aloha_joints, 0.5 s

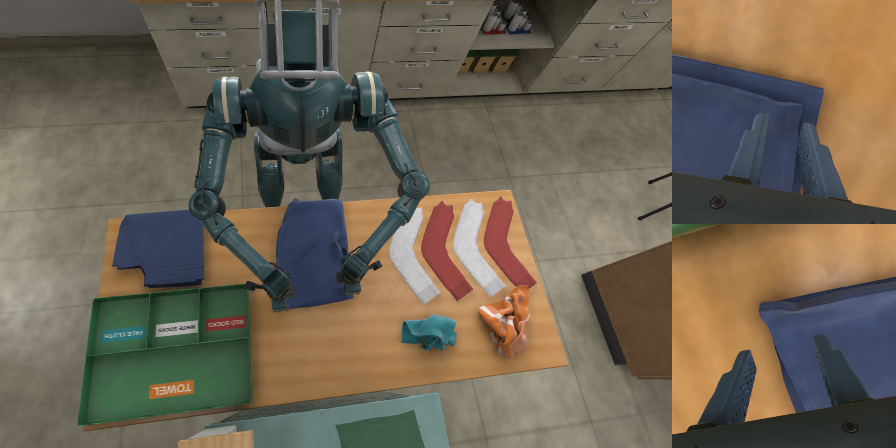R joints 79 15 -84 56 -100 87 -49, 588 -110 102, 0 0 -100, -100 1 0, 50. L joints 81 21 -94 68 -95 80 -43, 557 116 80, 0 0 -100, 100 -1 0, 26. Torso joints 413. Base. Camera 836 -60 1323, -37 12 -92, 12 99 8
[1.417, 0.362, -1.643, 1.178, -1.655, 1.399, -0.749, 0.24, 1.375, 0.268, -1.463, 0.985, -1.754, 1.510, -0.852, 0.46, 0.413, 0.000, 0.000, 0.000]

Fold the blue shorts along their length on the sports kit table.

[1.333, 0.343, -1.673, 1.125, -1.698, 1.312, -0.767, 0.18, 1.375, 0.268, -1.463, 0.984, -1.754, 1.510, -0.852, 0.46, 0.413, 0.000, 0.000, 0.000]
